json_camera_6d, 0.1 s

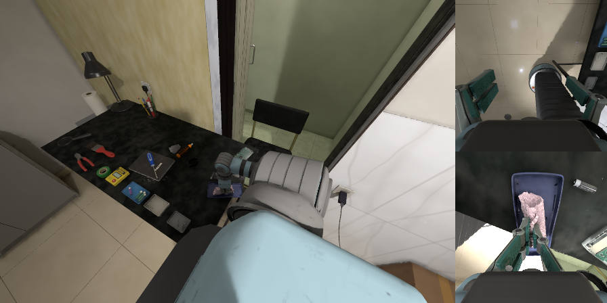R -11 183 771, 0 61 79, 2 -79 61, 4. L -567 287 333, 0 66 75, 50 -65 57, 120. Camera 740, 0 -66 -75
{"right": {"position": [-0.011, 0.183, 0.771], "rotation": [-1.000, -0.011, 0.013, 0.017, -0.790, 0.613], "gripper": 0.004}, "left": {"position": [-0.567, 0.287, 0.333], "rotation": [-0.867, -0.375, 0.329, 0.498, -0.652, 0.571], "gripper": 0.120}}

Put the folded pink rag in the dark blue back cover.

{"right": {"position": [-0.011, 0.187, 0.770], "rotation": [-1.000, -0.011, 0.013, 0.017, -0.757, 0.653], "gripper": 0.019}, "left": {"position": [-0.567, 0.287, 0.333], "rotation": [-0.867, -0.374, 0.329, 0.498, -0.652, 0.571], "gripper": 0.120}}
